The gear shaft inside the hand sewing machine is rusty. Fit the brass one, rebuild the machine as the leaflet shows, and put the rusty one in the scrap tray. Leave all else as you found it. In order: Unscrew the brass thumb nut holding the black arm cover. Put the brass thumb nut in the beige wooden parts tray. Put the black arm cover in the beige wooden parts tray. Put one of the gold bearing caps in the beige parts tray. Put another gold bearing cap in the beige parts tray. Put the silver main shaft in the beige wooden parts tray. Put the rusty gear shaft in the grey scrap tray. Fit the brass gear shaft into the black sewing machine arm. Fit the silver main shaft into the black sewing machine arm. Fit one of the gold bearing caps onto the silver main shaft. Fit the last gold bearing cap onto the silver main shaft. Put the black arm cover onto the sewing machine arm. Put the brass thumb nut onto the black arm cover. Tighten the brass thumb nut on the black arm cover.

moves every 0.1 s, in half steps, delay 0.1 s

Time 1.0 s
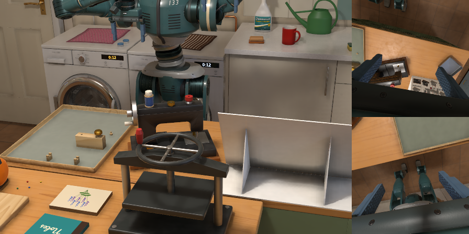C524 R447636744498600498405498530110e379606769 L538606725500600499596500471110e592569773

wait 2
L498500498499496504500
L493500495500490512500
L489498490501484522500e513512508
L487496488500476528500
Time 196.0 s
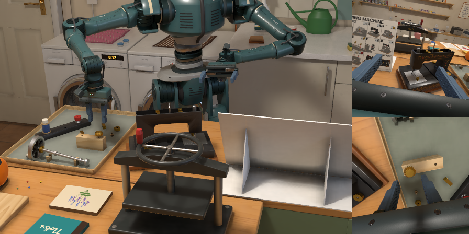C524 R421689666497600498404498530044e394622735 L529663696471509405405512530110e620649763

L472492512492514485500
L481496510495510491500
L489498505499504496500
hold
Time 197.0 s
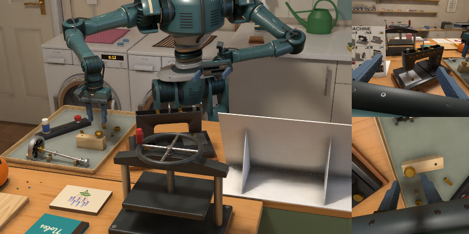C524 R421689666497600498404498530044e394622735 L523662698463507407410523538110e618646761

R502520498500500500494
R502522498
R500522498
R498520498
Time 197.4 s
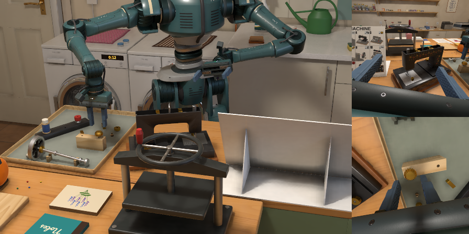C524 R422693666498600499404498530041e395623734 L523662698463507407410523538110e618646761

R498516498
R498512498
R500508498
R500504500
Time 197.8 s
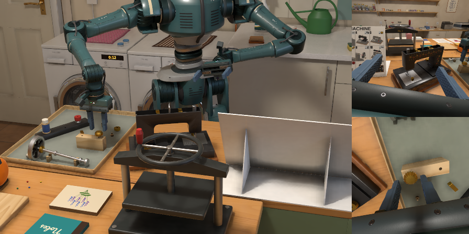C524 R421697665497600499404498530041e395624734 L523662698463507407410523538110e618646761

hold
R500500500
hold
R500500500500500500503
R500502500
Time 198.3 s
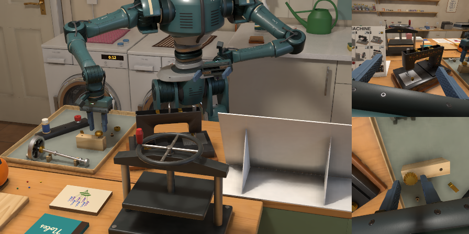C524 R421698665497600499404498530041e395625734 L523662698463507407410523538110e618646761

R500506500500500500495
R500510500
R500512500
R500510502
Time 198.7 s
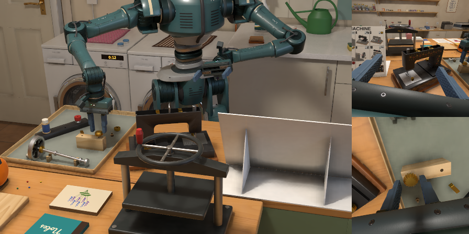C524 R421699665497600499404498530037e395625733 L523662698463507407410523538110e618646761

R502510502
hold
R500504498
hold
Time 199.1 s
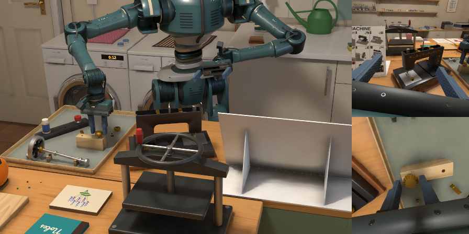C524 R422701665497600499404498530037e396626733 L523662698463507407410523538110e618646761

R500502500
hold
hold
R500500500500500500463
hold
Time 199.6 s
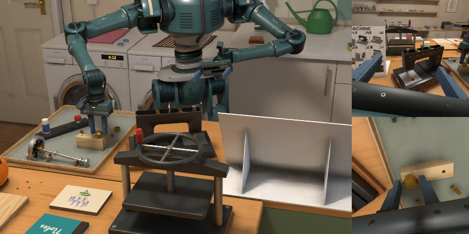C524 R422701665497600499404498530037e396626733 L523662698463507407410523538110e618646761

hold
hold
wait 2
R502496500
R502490498
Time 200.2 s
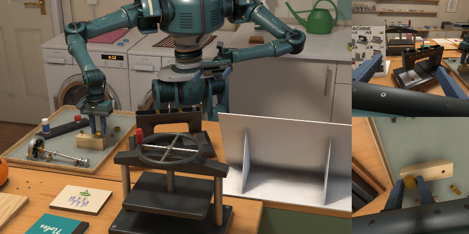C524 R421701665497600499404498530029e396626733 L523662698463507407410523538110e618646761

R500484498
R500482500
R500482500
R500482500
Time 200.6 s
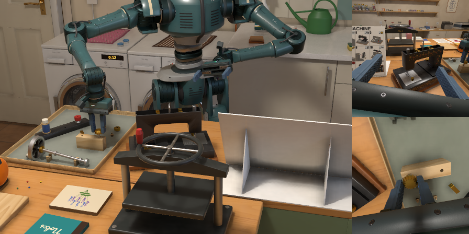C524 R421699665497600499404498529029e395625733 L523662698463507407410523538110e618646761

R500488500
hold
hold
R500492500
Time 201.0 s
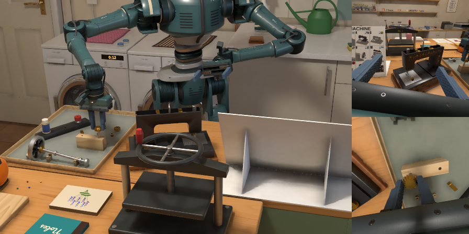C524 R421696665497600499404498530029e395624734 L523662698463507407410523538110e618646761

R500484502
R500476500
R500470500
R500466500
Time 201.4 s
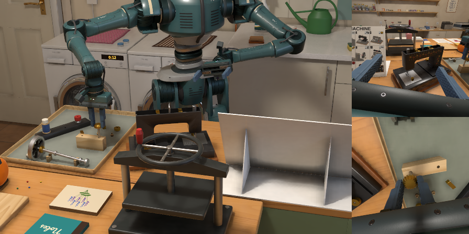C524 R421692665497600498404498529029e395623734 L523662698463507407410523538110e618646761

R500466500
R506458497500496500500
R515448496500492500500
R521438493500488500500
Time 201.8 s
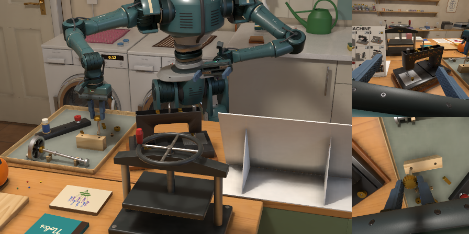C524 R422684665498600498404498528029e394622735 L523662698463507407410523538110e618646761

R526432489500484500500
R526426487500484500500
R528426490500484500500
R538436487500484500500
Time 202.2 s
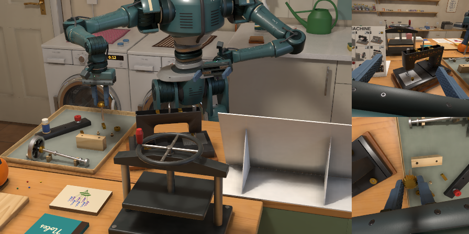C524 R428669663498600498401498517029e396621732 L523662698463507407410523538110e618646761

R549448482500486500500
R560458476500486500500
R566464475500486500500
R568464477500486500500
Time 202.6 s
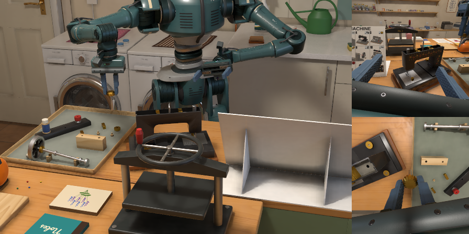C524 R437659659498600498400498507029e401620725 L523662698463507407410523538110e618646761

R565466478500486500500
R561482480500488500500
R557498483500492500500
R553504483500494500500
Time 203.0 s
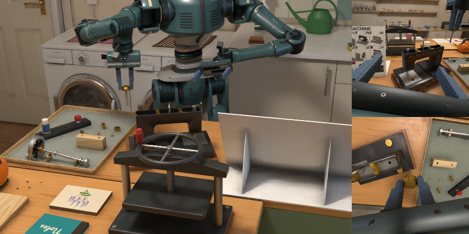C524 R453653654498600498400498496029e411620715 L523662698463507407410523538110e618646761

R553504481498492500500
R553504479498492500500
R549506480500494500500
R532510488500496500500
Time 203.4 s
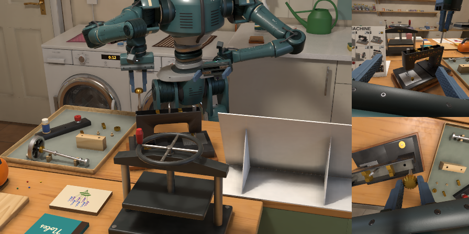C524 R463654651498600497400498492029e419620710 L523662698463507407410523538110e618646761

R515512496
R504512501
R500510502
R500508500
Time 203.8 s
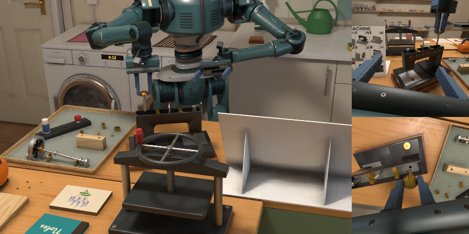C524 R467656649498600497401498490029e423621708 L523662698463507407410523538110e618646761

R500506500
hold
hold
hold
R500504500
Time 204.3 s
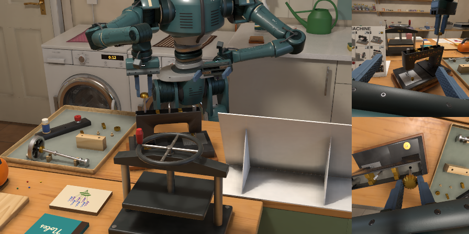C524 R467658649498600497401498490029e422622708 L523662698463507407410523538110e618646761

R500508500
R500512500e494486501
R500514500 Le501494496
R500516502
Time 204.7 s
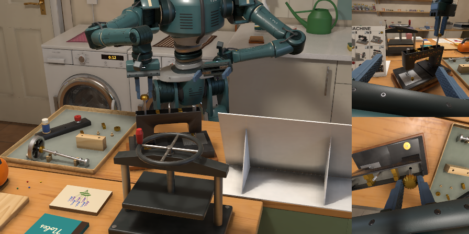C524 R467660649498600497401498490029e422621708 L523662698463507407410523538110e618647760

R500516502
R500516502
R502512500
R502508500
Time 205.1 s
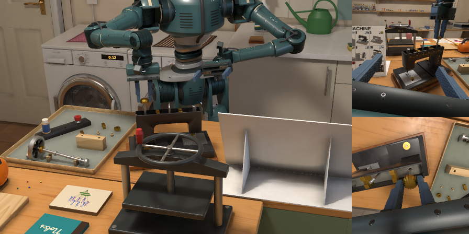C524 R467663649498600497401498490029e421620709 L523662698463507407410523538110e618646760

R500506500
hold
hold
hold
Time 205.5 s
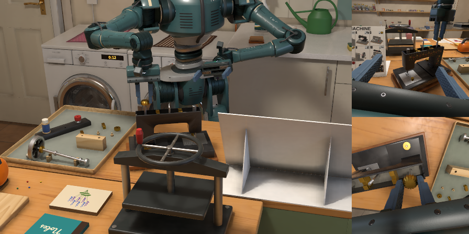C524 R467664649498600497401498490029e421621709 L523662698463507407410523538110e618646760

R500500500
R500502502
R500504500
R498504500
R500504500
R500504500
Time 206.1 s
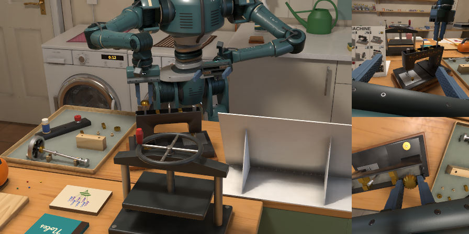C524 R467665649498600497401498490029e421621709 L523662698463507407410523538110e618646760

R500504500
R500504500
R500504500
R500504500
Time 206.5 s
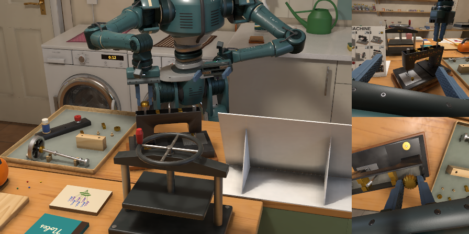C524 R467666649498600497401498490029e421622709 L523662698463507407410523538110e618646760

hold
hold
hold
R500504500
R500508500
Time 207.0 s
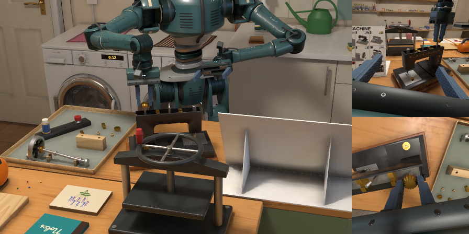C524 R467667649498600497401498490029e421622709 L523662698463507407410523538110e618646760

R500514500
R500518500
R500520500
R500520500
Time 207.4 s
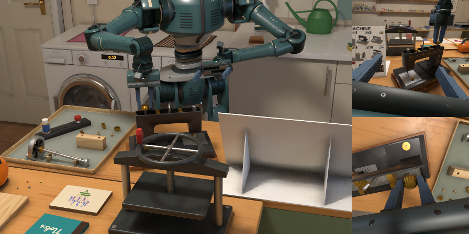C524 R467669649498600497401498490029e421623709 L523662698463507407410523538110e618646760

R500518502
R500518502
R500518500
R500518500
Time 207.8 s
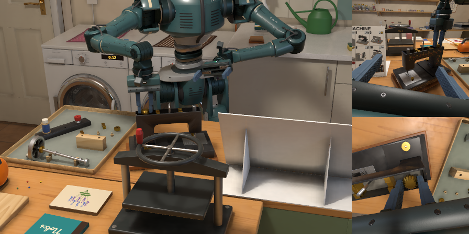C524 R467674650498600497401498490029e420625709 L523662698463507407410523538110e618646760

R500516500
R500512500
R500508500
R500506500
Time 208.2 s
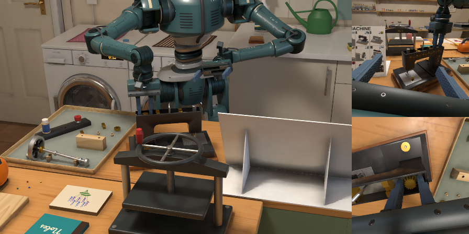C524 R467677650498600497401498490029e420626710 L523662698463507407410523538110e618646760

hold
hold
R500500500
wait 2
R500502500
R500504498
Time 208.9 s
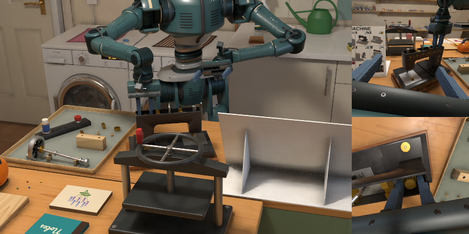C524 R467678649498600497401498490029e420626710 L523662698463507407410523538110e618646760

R500506498
R500508500
R500506500
R500504500
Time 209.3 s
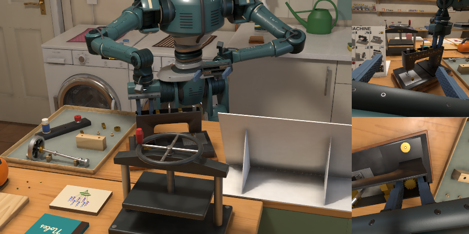C524 R467679649498600497401498490029e421627710 L523662698463507407410523538110e618646760

hold
hold
R500506500 L500500500
R500508500
R500510500
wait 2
R500506500
R500502500500500500514
R500500500500500500504
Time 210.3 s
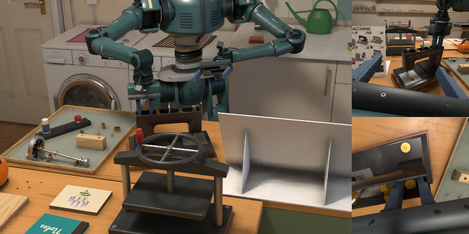C524 R467680649498600497401498490029e421627710 L523662698463507407410523538110e618646760

hold
hold
hold
hold
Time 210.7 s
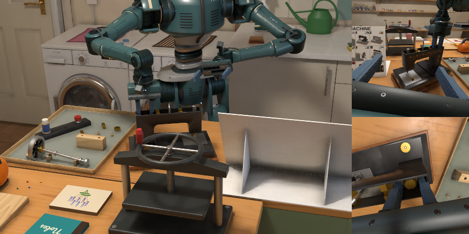C524 R467680649498600497401498490033e421627710 L523662698463507407410523538110e618646760

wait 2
R500494500
R500490500
R500488500
R498490500
R500488498
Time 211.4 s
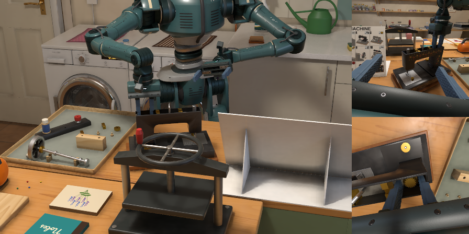C524 R467678649498600497401498490033e421626709 L523662698463507407410523538110e618646760

R500488498
hold
hold
hold
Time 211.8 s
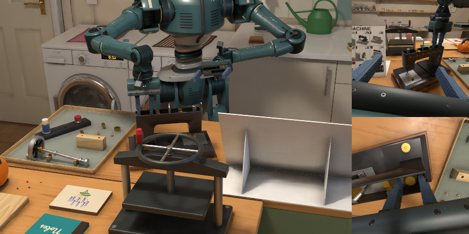C524 R467676649498600497401498490033e421625709 L523662698463507407410523538110e618646760

R500492502
R500484502
R500474502
R500470500
